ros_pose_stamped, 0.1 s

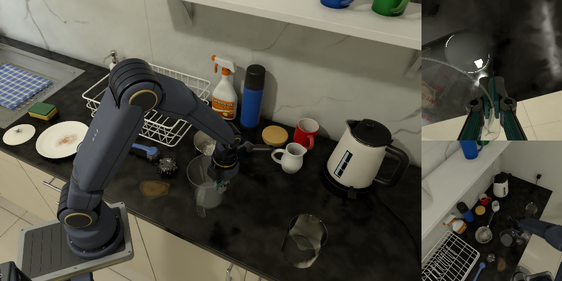R 457 60 959, -3 8 -100, 41 -91 -8, 3. Camera 257 -434 1700, 23 66 -72, 95 -32 1
pose: {position: {x: 0.4571, y: 0.0596, z: 0.9590}, orientation: {x: -0.977, y: -0.210, z: 0.008, w: 0.041}}
gripper: {position: 0.0031}

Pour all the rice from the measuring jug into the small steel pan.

pose: {position: {x: 0.4569, y: 0.0595, z: 0.9589}, orientation: {x: -0.977, y: -0.210, z: 0.008, w: 0.041}}
gripper: {position: 0.0201}
